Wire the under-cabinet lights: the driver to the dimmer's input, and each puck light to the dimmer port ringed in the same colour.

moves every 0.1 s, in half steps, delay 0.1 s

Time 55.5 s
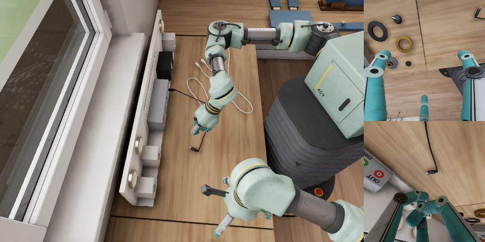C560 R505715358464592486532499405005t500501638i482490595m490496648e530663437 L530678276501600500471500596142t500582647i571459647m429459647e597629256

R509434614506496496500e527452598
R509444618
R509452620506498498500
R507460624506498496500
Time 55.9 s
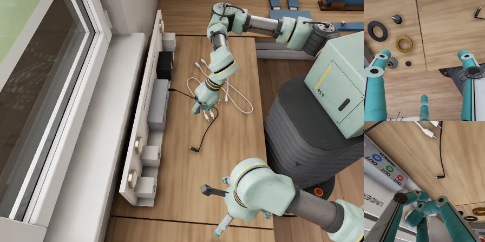C560 R506704375466593488534500406005t500501638i482490595m490496648e534655453 L530678276501600500471500596142t500582647i571459647m429459647e597630256

R505470626506496496500
R503480628
R503488632504496496500
R501496632504498496500
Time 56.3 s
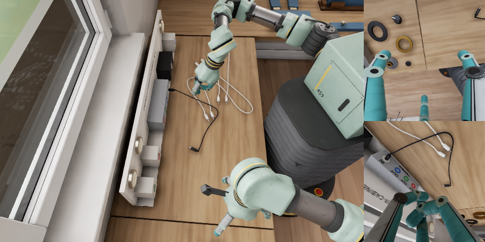C560 R507699395467594490536502407005t500501638i482490595m490496648e542652470 L530678277501600500471500596142t500582647i571459647m429459647e597630257

R499504632506498496500
R493512628506498498500
R489520626506496498500e566512574
R483530622506496496500
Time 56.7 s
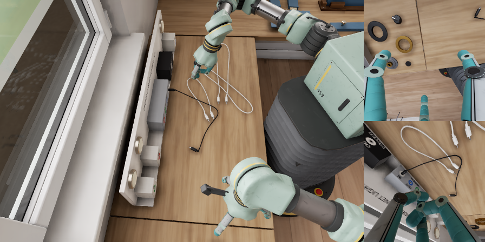C560 R506699418469595492537504407005t500501638i482490595m490496648e555655489 L530678277501600500471500596142t500582647i571459647m429459647e597630257

R477538618
R473550614504498496500
R467560610504498498500
R461568600506496498500
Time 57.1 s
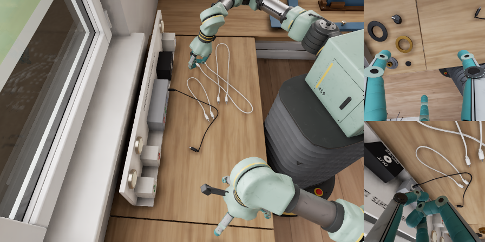C560 R502706437472596493539505408005t500501638i482490595m490496648e564658497 L530678277501600500471501596142t500582647i571459647m429459647e597629256

R457576588506496498500
R456580568
R458578552504498498500
R464566534504498500500
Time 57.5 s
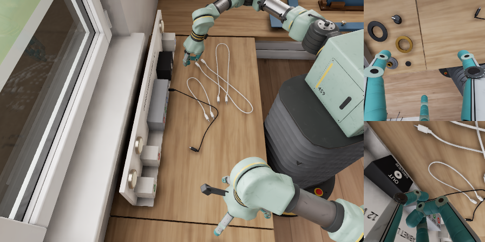C560 R495719451474596495541507409005t500501638i482490595m490496648e566662498 L530678277501600500471501596142t500582647i571459647m429459647e597629256

R474548522
R484526510
R494510504502500500500
hold
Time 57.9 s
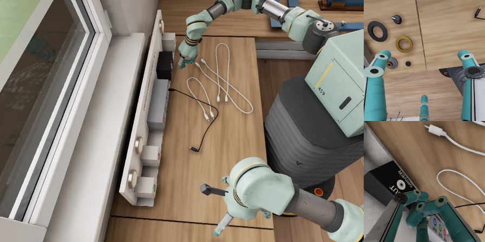C560 R491727454474596496542508410005t500501638i482490595m490496648e565664497 L530678277501600500471501596142t500582647i571459647m429459647e597629256

hold
hold
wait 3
R502496496
hold
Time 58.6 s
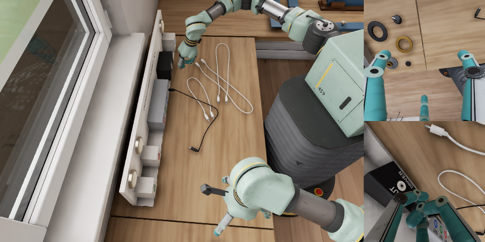C560 R491727455474597497542508410005t500501638i482490595m490496648e565664497 L530678277501600500471501596142t500582647i571459647m429459647e597629256

R502496496
hold
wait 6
R510486494t500487508i511506534m498510499
R520476488t500486508i525514549
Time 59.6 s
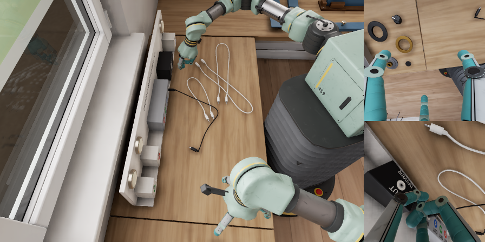C560 R491727454474597497542508410005t500501638i482490595m490496648e564664497 L530678277501600500471501596142t500582647i571459647m429459647e597629256

R528464466i527515541m499509499
R534458444m500504499
R537456414502506502500i513507509
R537460394504510504500
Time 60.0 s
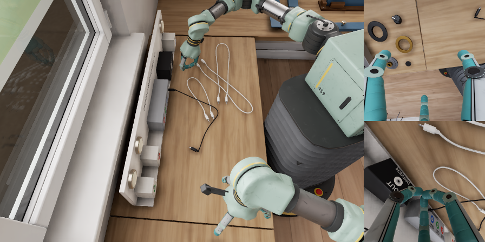C560 R495722449474596497542508409006t500487646i507504644m489506647e564662497 L530678277501600500471501596142t500582647i571459647m429459647e597629256

R535466378506514506500
R531470372506516506500
R527476370506518506500t500499500
R523480370506518506500e419486405
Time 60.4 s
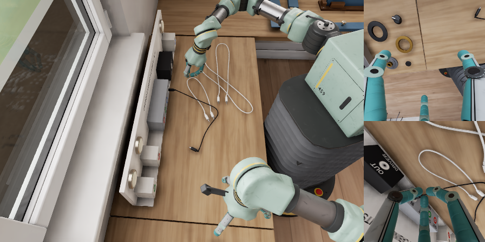C560 R499718433471596501536511407009t500487646i511506646m489507646e557662491 L530678277501600500471501596142t500582647i571459647m429459647e597629256

R521486370506518506500
R517488370506518506500
R517494370506518506500
R517498368506518506500
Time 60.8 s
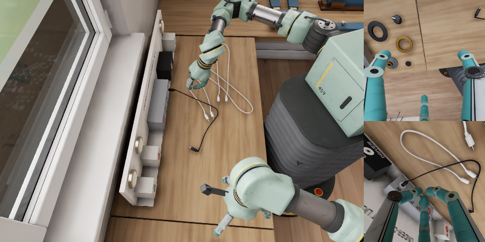C560 R502715412469595507526516405010t500486646i511506646m489507646e544659475 L530678277501600500471501596142t500582647i571459647m429459647e597628256

R515504368506516506500
R513506370506516506500
R511510370506516506500e457488352
R509512370506518506500
